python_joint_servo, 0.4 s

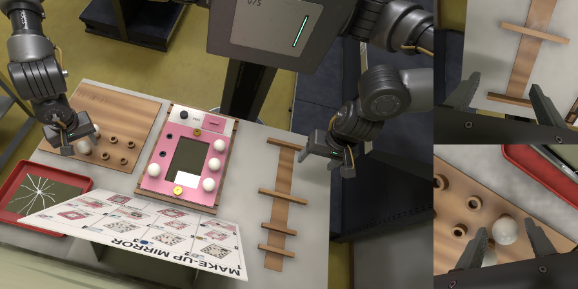R joints 113 57 -130 100 -68 9 88, 486 -467 52, -1 0 -100, 67 -74 0, 56. L joints 116 30 -112 129 -70 12 4, 420 201 131, 0 0 -100, -5 -100 0, 74. Torso joints 663. Base. Camera 779 -81 767, -48 0 -88, -18 98 10
right.servo_j([1.974, 0.988, -2.273, 1.741, -1.184, 0.158, 1.538])
right.gripper.move(0.056)
left.servo_j([2.026, 0.520, -1.954, 2.250, -1.216, 0.215, 0.069])
left.gripper.move(0.074)
torso.move(0.663)
base.move(0.000, 0.000, 0.000)

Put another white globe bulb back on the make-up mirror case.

right.servo_j([1.945, 0.995, -2.243, 1.737, -1.193, 0.142, 1.534])
left.servo_j([2.027, 0.520, -1.954, 2.250, -1.216, 0.216, 0.069])
